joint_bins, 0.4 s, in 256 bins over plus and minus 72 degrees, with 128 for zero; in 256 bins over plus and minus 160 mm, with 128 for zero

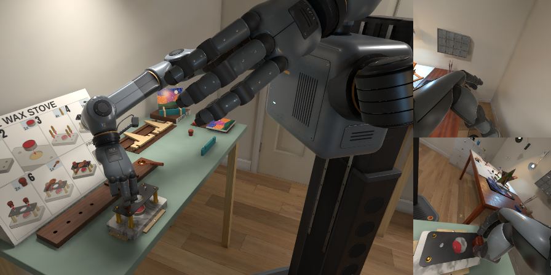R joints 63 47 -73 73 -61 64 98, 534 -44 99, 0 0 -100, -28 96 0, 25, tips 17 25 123, 25 65 124, 6 68 126, -14 43 57. L joints 75 142 -36 143 -86 58 -58, 427 264 485, 71 -34 -61, -47 -88 -5, 96, tips 17 13 122, 29 -106 123, 6 -107 125, -18 -107 121. Torso joints 673. Base. Camera 506 568 563, -25 -86 -45, -96 27 3

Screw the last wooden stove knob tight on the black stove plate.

126 142 131 140 131 143 113 111 128 127 128 129 131 129 128 129 128 128 127 133 128 128 128 128 128 128 128 255 128 128 128 128 128 128 128 128 128 128 128 128 128 128 128 128
